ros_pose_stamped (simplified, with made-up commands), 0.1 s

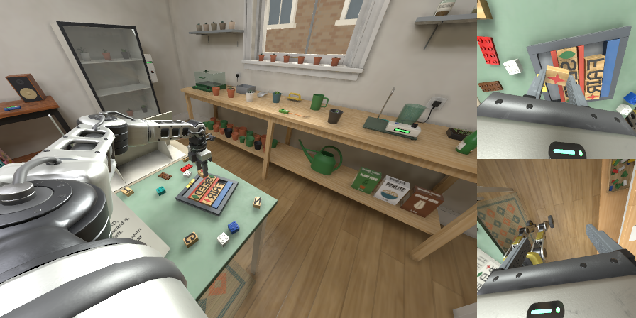R 312 -345 1241, 0 0 -100, 0 -100 0, 110. L 428 541 902, -1 0 -100, -11 -99 0, 41. Base. Head 40 36. Camera 107 56 1374, 62 52 -59, 64 -77 0
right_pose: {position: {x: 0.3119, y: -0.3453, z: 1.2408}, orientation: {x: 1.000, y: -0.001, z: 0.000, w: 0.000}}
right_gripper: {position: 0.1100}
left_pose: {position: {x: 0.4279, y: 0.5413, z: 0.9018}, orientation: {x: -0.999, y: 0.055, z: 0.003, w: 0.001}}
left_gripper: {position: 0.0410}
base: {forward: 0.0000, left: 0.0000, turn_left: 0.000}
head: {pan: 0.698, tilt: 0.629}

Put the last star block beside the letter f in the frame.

left_pose: {position: {x: 0.4579, y: 0.5009, z: 0.9007}, orientation: {x: -0.998, y: -0.057, z: 0.000, w: -0.002}}
left_gripper: {position: 0.0310}
